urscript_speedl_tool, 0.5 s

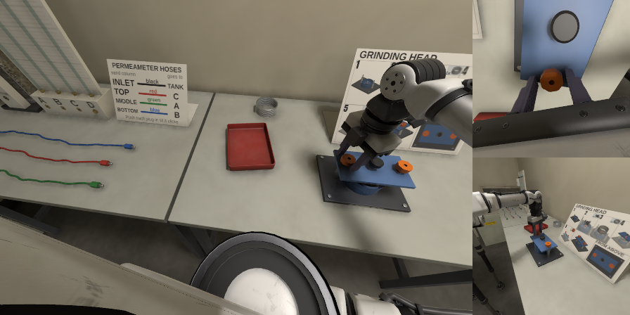R 305 389 302, 0 100 0, 28 0 -96, 47. Base. Camera 490, 0 78 62, 100 0 0

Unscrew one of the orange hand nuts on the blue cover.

speedl(in_tool([0.000, 0.000, 0.000, 0.00, 0.00, 1.87]), a=5)
rq_move(147)
set_base([0.000, 0.000, 0.000])
